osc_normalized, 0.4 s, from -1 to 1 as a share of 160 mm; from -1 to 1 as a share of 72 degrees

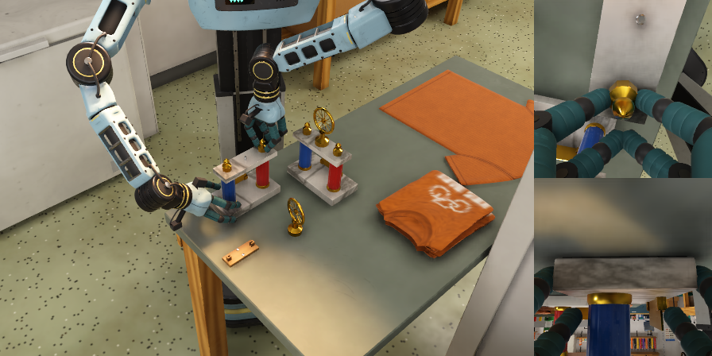R 351 -125 31, -41 67 -62, -85 -53 0, 92, tips 19 -52 131, 19 55 130, -19 41 132, -19 -42 132. L 281 -2 155, 0 1 -100, -71 -70 0, 15, tips 18 15 130, 19 -15 130, -19 -5 131, -19 5 131. Base. Camera 1320 -154 985, -73 11 -67, 15 99 0

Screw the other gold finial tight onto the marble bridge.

[0.000, 0.000, 0.000, 0.000, 0.000, 0.000, -0.35, 0.000, 0.080, -0.006, 0.000, -0.121, -0.015, 0.000, -0.119, -0.010, 0.000, 0.123, -0.009, 0.030, 0.016, 0.000, 0.000, -0.004, -0.232, 0.99, 0.000, 0.000, 0.000, 0.000, 0.000, 0.000, 0.000, 0.000, 0.000, 0.000, 0.000, 0.000, 0.000, 0.000, 0.000]
